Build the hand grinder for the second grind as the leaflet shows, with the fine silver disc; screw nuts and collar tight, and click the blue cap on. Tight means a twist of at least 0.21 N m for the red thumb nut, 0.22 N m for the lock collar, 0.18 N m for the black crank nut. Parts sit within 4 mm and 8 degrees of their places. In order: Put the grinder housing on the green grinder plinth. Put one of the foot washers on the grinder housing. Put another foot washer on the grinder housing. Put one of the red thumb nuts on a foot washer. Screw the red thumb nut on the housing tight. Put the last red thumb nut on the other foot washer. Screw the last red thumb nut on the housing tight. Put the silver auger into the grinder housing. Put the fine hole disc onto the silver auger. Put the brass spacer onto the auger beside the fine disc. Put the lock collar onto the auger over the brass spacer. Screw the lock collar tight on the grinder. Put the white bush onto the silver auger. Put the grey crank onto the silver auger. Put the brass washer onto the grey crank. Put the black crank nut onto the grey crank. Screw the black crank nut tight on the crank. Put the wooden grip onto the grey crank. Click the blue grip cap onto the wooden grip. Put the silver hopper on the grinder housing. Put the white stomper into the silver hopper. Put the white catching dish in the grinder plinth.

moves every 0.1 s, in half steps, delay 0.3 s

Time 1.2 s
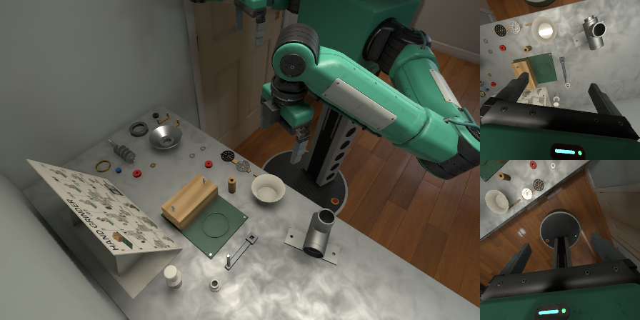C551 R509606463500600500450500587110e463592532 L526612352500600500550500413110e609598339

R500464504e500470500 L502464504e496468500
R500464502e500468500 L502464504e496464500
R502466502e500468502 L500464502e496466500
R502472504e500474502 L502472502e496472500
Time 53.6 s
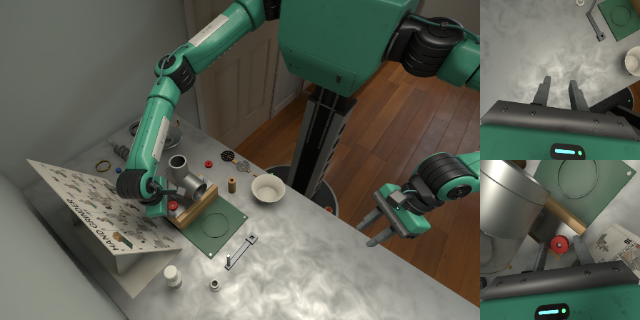C551 R452694355521594526532518407047e454622432 L578654315457589483477508597033e693591341

R500498504478402474500
R500498504478402474500
R500496502477404472500
R500496504477404472500
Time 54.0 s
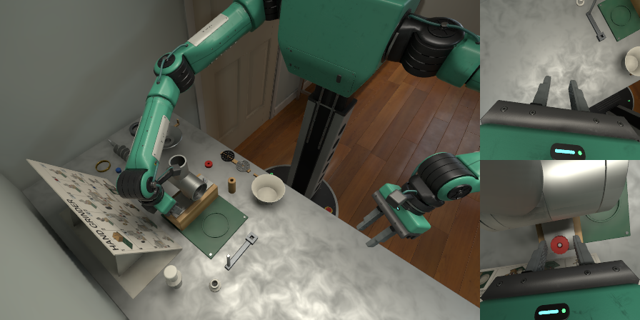C551 R452694355521594526588494452047e453621432 L578654315457589483477508597033e693591341

R500498504476402474500
R500500504476402474500
R500498504478402474500
R500498504478402474500
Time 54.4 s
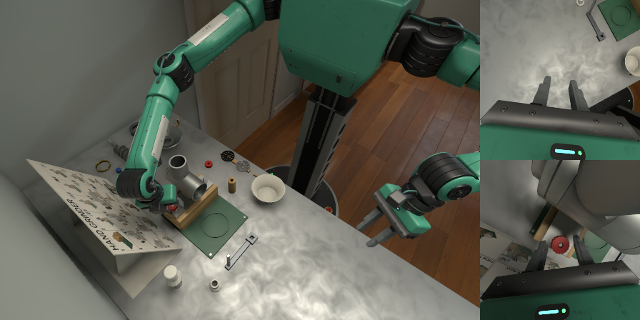C551 R452694355522594526593472525047e453621432 L578654315457589483477508597033e693591341

R502498502478402474500
R502498504477404472500
R500498504477402472500
R500498504478402474500
